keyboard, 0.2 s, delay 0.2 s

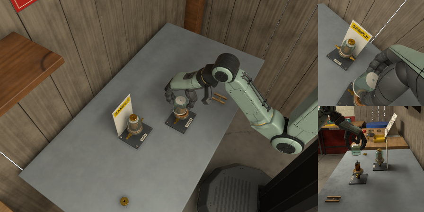R 80 780 561, 0 100 -1, -88 0 48, 49, tips 20 21 149, 31 89 150, 8 89 150, -13 51 68. Camera 974, 0 82 57, 100 0 0

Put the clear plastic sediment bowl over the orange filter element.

> d5 f2 w13 x15
